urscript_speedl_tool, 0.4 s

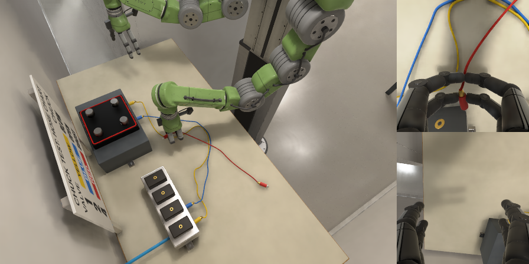R -311 709 860, 0 100 0, 65 0 -76, 126, tips 18 -74 147, 18 74 147, -18 74 147, -18 -74 147. L -92 843 481, 1 100 -1, 40 -1 -92, 0, tips 18 8 130, 18 -5 130, -18 -13 130, -18 12 129. Base. Camera 895, 1 86 51, 100 -1 0

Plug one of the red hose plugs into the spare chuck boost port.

speedl(in_tool([0.000, -0.001, 0.000, 0.00, 0.00, 0.00]), a=5) # right
rq_move(0) # right
set_thumb([0.000, 0.000, 0.000]) # right
set_index([0.000, 0.000, 0.000]) # right
set_middle([0.000, 0.000, 0.000]) # right
set_ring([0.000, 0.000, 0.000]) # right
speedl(in_tool([-0.062, -0.105, 0.025, 0.00, 0.00, 0.02]), a=5) # left
rq_move(254) # left
set_thumb([0.000, 0.000, 0.000]) # left
set_index([0.000, 0.000, 0.000]) # left
set_middle([0.000, 0.000, 0.000]) # left
set_ring([0.000, 0.000, 0.000]) # left
set_base([0.000, 0.000, 0.000])
